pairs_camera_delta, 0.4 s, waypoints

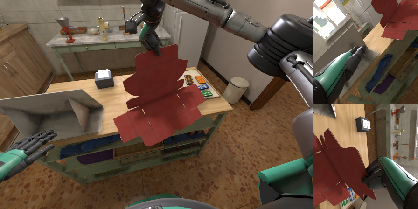R 2 -218 508, 48 47 74, -70 -30 65, 0, tips 16 41 124, 19 55 125, 4 50 125, -12 45 121, -27 49 109. L -388 202 404, 3 46 89, -15 88 -45, 29, tips 55 -104 74, 27 -143 97, 4 -153 102, -17 -144 98, -40 -123 85. Base. Head -14 44. Camera 1396, 1 -69 -72

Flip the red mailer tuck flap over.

R: position x=+13 y=-28 z=+26 rotation rx=+0.2 ry=+13.2 rz=+13.4 thumb thumb_x=-3 thumb_y=+24 thumb_z=-11 index index_x=+0 index_y=-16 index_z=-7 middle middle_x=+1 middle_y=-9 middle_z=-5 ring ring_x=+0 ring_y=+0 ring_z=+0 little little_x=+0 little_y=+0 little_z=+0 | L: position x=+0 y=+0 z=+0 grip=-1 thumb thumb_x=+0 thumb_y=+0 thumb_z=+0 index index_x=+0 index_y=+0 index_z=+0 middle middle_x=+0 middle_y=+0 middle_z=+0 ring ring_x=+0 ring_y=+0 ring_z=+0 little little_x=+0 little_y=+0 little_z=+0 | base forward=+0 left=+0 turn_left=+0.0 | head pan=+0.1 tilt=+0.0
